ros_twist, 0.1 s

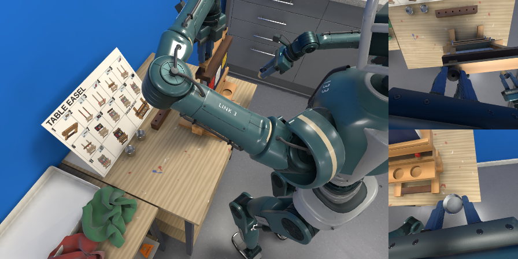R 456 -143 172, 43 38 -82, 66 -75 0, 37. L 449 182 402, 0 0 -100, 24 -97 0, 24. Base. Camera -62 572 921, 47 -33 -82, -55 -83 1

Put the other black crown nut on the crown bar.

right_twist: {linear: {x: 0.000, y: 0.000, z: 0.000}, angular: {x: 0.00, y: 0.00, z: 0.00}}
right_gripper: {position: 0.031}
left_twist: {linear: {x: 0.001, y: 0.002, z: -0.005}, angular: {x: 0.00, y: 0.00, z: 0.00}}
left_gripper: {position: 0.000}
cmd_vel: {linear: {x: 0.000, y: 0.000}, angular: {z: 0.00}}
